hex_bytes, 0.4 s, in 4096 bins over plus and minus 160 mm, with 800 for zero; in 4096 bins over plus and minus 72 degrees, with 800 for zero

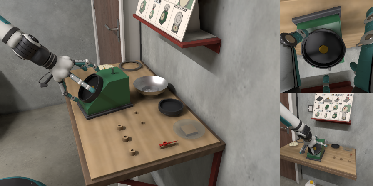R -232 463 899, 62 71 34, 38 -64 66, 136, tips 0 -76 146, 112 -37 129, 45 61 147, -45 61 146, -112 -36 129. Base. Camera 604, -1 50 87, 100 1 0

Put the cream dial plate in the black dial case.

9D7AA780F8648538425458008718008008008007927727FF8637707FF800800800800800800
